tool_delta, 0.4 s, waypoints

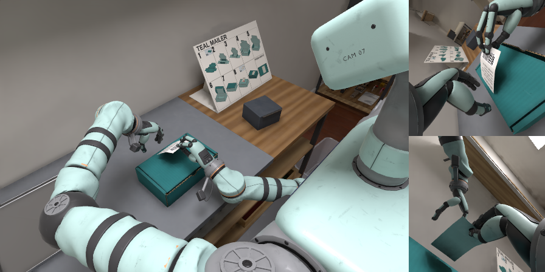R -74 571 564, -70 32 64, -21 -95 25, 0, tips 12 35 103, 18 41 105, 3 43 104. L -170 587 585, -10 99 9, -67 0 -74, 44, tips 13 -12 105, 17 -68 106, 4 -68 105. Base. Camera 1575, 0 68 73, 100 0 0

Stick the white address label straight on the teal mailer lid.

R498498502500500500500t503521490i498483490m501492495 L500499500500500500501t500500500i500500500m500501500
